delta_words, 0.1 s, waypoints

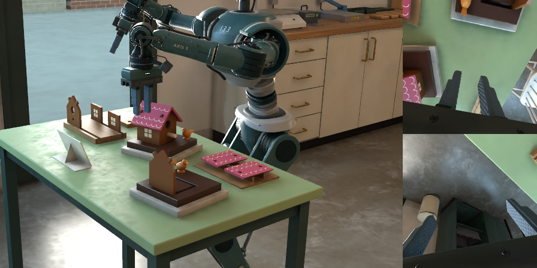R -326 438 2381, -42 91 -1, 2 0 -100, 110. L -153 478 1656, 0 100 -1, -72 0 -69, 28. Base. Camera 678, 1 31 95, 100 -3 0

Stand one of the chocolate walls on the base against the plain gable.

R up 1 tipaway 0 L left 28 down 10 away 76 tipaway 1 ccw 2 tipleft 1 B500500500
